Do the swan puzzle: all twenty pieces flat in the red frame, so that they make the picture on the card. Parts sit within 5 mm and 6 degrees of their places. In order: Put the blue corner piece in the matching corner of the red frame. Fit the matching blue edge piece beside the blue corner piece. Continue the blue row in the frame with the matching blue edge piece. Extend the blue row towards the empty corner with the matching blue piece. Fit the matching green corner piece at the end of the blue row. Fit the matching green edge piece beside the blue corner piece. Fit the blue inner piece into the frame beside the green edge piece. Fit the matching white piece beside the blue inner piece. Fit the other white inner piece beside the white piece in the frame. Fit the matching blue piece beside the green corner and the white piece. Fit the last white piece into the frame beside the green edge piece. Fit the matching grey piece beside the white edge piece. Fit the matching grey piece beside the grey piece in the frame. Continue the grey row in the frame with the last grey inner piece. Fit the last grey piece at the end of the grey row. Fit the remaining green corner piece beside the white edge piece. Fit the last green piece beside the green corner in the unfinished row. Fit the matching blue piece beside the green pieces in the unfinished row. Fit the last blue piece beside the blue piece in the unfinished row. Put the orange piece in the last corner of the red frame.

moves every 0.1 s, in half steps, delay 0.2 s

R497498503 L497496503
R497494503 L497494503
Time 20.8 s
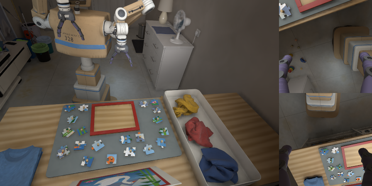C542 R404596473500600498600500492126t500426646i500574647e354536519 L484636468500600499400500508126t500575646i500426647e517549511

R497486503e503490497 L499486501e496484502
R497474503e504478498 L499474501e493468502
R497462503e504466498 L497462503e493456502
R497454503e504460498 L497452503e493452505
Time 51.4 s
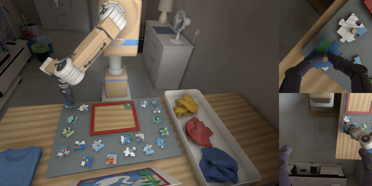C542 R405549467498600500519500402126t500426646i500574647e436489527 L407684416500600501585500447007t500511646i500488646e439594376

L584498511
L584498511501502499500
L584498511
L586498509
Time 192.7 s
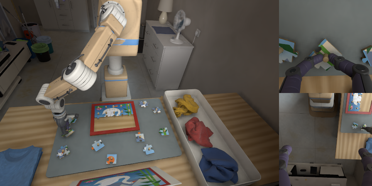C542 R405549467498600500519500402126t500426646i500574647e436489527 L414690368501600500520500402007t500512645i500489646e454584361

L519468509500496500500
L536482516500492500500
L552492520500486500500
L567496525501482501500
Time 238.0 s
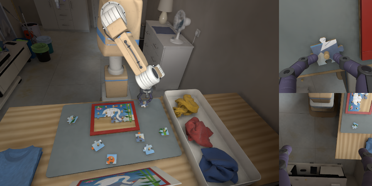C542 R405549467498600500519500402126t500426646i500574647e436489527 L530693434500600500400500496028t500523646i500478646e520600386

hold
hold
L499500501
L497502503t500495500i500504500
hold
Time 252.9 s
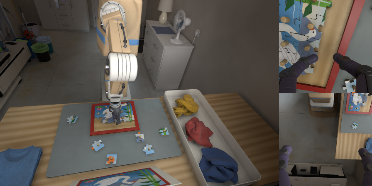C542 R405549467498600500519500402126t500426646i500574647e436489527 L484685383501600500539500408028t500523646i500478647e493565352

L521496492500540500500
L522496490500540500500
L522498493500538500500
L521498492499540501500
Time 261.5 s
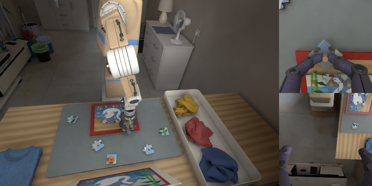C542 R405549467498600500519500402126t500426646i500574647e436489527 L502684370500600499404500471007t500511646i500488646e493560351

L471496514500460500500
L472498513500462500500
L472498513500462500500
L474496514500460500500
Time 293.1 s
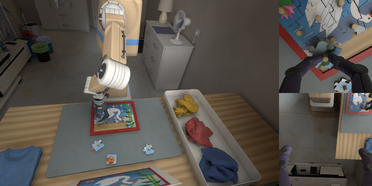C542 R405549467498600500519500402126t500426646i500574647e436489527 L463684387501600501592500460007t500512646i500488646e487573353

L578496497501534501500
L579496496501534501500
L578496494499532501500
L572496495499530501500
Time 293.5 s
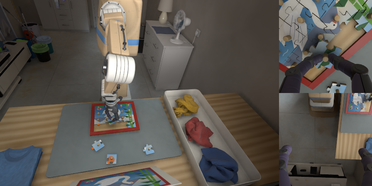C542 R405549467498600500519500402126t500426646i500574647e436489527 L480684385501600501579500439007t500512646i500488646e491567352

L561496495500528500500
L544500499500520500500
L527502500499512501500
L514504502
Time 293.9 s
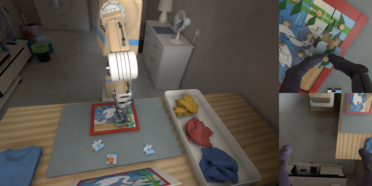C542 R405549467498600500519500402126t500426646i500574647e436489527 L493684384501600501566500425007t500512646i500488646e494565352

L506506503
L502510504
L500510503
L500510503
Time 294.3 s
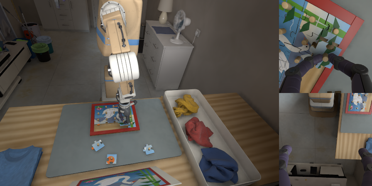C542 R405549467498600500519500402126t500426646i500574647e436489527 L494686384501600500564500423007t500512646i500488646e494567352

L501512501
L501510501
L501508501
L500506503
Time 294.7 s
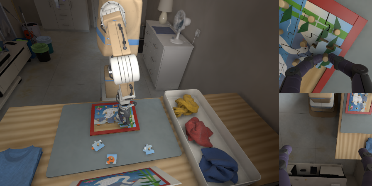C542 R405549467498600500519500402126t500426646i500574647e436489527 L494689384501600500564500423007t500512646i500488646e495569353

L500502503
hold
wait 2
L503500503501502501500
L503500503503504503500
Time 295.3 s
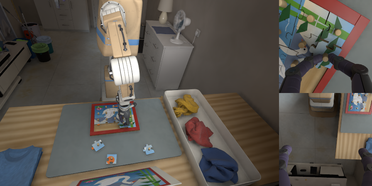C542 R405549467498600500519500402126t500426646i500574647e436489527 L494690384501600500564500423007t500512646i500488646e495570353

L503500503
hold
hold
hold
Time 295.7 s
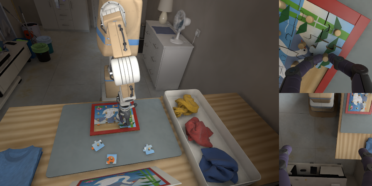C542 R405549467498600500519500402126t500426646i500574647e436489527 L494691384500600502563501422007t500512646i500488646e495570353

L501498501
hold
L501500501
L500502503
L499504501
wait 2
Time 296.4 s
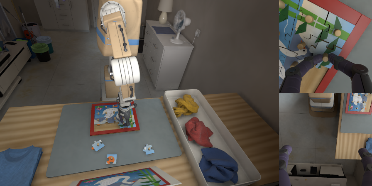C542 R405549467498600500519500402126t500426646i500574647e436489527 L494692384500600502563502422007t500512646i500488646e495571354

L503498503
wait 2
L500500503
L500502503
hold
L501500501
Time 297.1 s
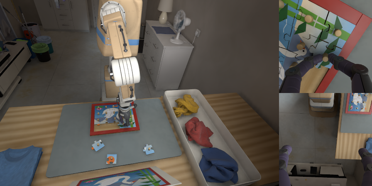C542 R405549467498600500519500402126t500426646i500574647e436489527 L494692384500600502563502422007t500512646i500488646e496572354

hold
hold
hold
Lt500496498i500506498
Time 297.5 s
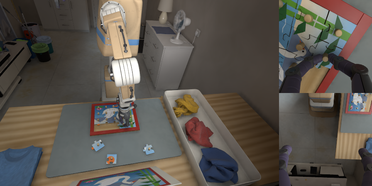C542 R405549467498600500519500402126t500426646i500574647e436489527 L494693384500600502563501422007t500512646i500488646e496572354

Lt500501500i500501500
Lt500502500i500498500
Lt500504500i500496500
Lt500509500i500491500
Lt500509500i500491500
Lt500507500i500494500
Lt500505500
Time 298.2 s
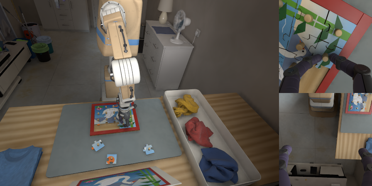C542 R405549467498600500519500402126t500426646i500574647e436489527 L494693384500600502563501422020t500519646i500482646e496572354

Lt500502500
L500494503t500500501
L500488503
L503480503t500499500
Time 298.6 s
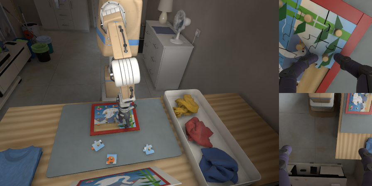C542 R405549467498600500519500402126t500426646i500574647e436489527 L494693384500600502563501422029t500524646i500478646e496572354

L503474503
L501470501
L501472501
L501476501
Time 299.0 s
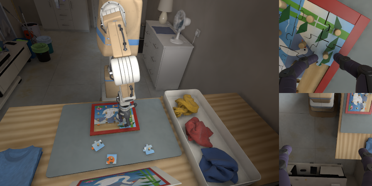C542 R405549467498600500519500402126t500426646i500574647e436489527 L494690384500600502563501422028t500523646i500478646e495569353

L502484504
L501490501
hold
L500498503
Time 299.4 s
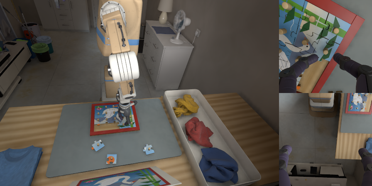C542 R405549467498600500519500402126t500426646i500574647e436489527 L494685384500600502563501422028t500523646i500478646e494565352

hold
L503498500500498500500
L509496492
L520496483500494500500
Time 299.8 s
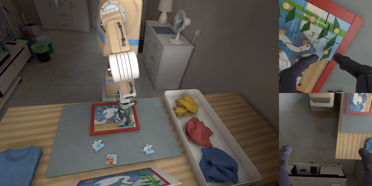C542 R405549467498600500519500402126t500426646i500574647e436489527 L494685384500600502563501422028t500523646i500478646e494565352

L532498473500490500500
L542498462499488499500
L550498456499486499500
L554496452499484501500
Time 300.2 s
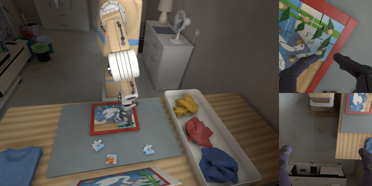C542 R405549467498600500519500402126t500426646i500574647e436489527 L499685379500600502567501426028t500523646i500478646e494563352

L555496450500484500500
L554496449500484500500
L552496450500484500500
L557496452499484499500
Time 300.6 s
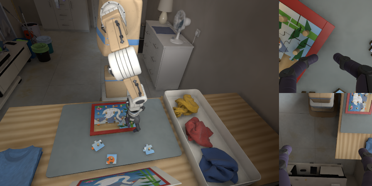C542 R405549467498600500519500402126t500426646i500574647e436489527 L509685369500600502575501434028t500523646i500478646e495562352

L555498453499484499500
L555498450497484500500
L555498450497482500500
L551498455499484499500
